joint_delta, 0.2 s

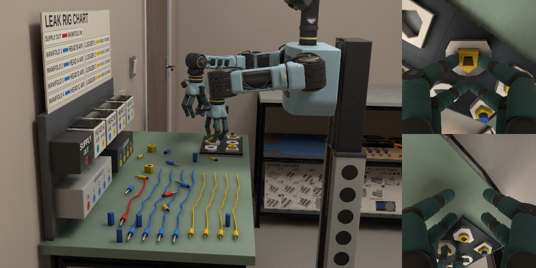R joints 70 58 -70 105 -99 96 0, 468 -262 94, 0 0 -100, -71 -70 0, 34, tips 19 -25 131, 19 25 131, -19 25 131, -19 -25 131. L joints 82 1 -96 91 -98 84 31, 370 -87 39, 0 2 -100, 51 -86 -2, 21, tips 19 17 130, 19 -19 131, -19 -7 127, -19 7 127. Torso joints 709. Base. Camera 307 1785 542, 6 -97 -25, -100 -7 2

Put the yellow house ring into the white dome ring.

R500500500500500500500499t500500500i500500500m500500500r500500500 L512516511512511511494508t500505500i500496500m500495500r500505500 B500500500
